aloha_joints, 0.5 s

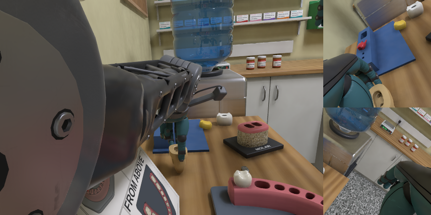R joints 30 19 -26 105 13 -90 29, 590 -160 344, 0 0 -100, 100 0 0, 96, tips 15 -12 123, 21 106 124, 4 106 125, -13 107 122. L joints -8 14 -13 97 -8 -54 34, 472 248 63, 0 0 -100, -97 -23 0, 49, tips 15 -14 124, 24 -78 125, 6 -78 125, -10 -40 62. Torso joints 577. Base. Camera -13 237 323, 95 9 -29, 7 -99 -8
[-0.132, 0.237, -0.222, 1.687, -0.140, -0.944, 0.592, 0.51, 0.015, -0.014, 0.124, 0.024, -0.078, 0.125, 0.006, -0.078, 0.125, -0.010, -0.040, 0.062, 0.526, 0.325, -0.455, 1.833, 0.235, -1.577, 0.506, 1.00, 0.015, -0.012, 0.123, 0.021, 0.106, 0.124, 0.004, 0.106, 0.125, -0.013, 0.107, 0.122, 0.577, 0.000, 0.000, 0.000]

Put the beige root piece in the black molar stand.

[-0.075, 0.266, -0.270, 1.799, -0.054, -1.069, 0.498, 0.36, 0.016, -0.031, 0.122, 0.023, -0.068, 0.124, 0.006, -0.069, 0.123, -0.010, -0.042, 0.056, 0.527, 0.324, -0.455, 1.832, 0.234, -1.576, 0.507, 1.00, 0.015, -0.012, 0.123, 0.021, 0.106, 0.124, 0.004, 0.106, 0.125, -0.013, 0.107, 0.122, 0.577, 0.000, 0.000, 0.000]
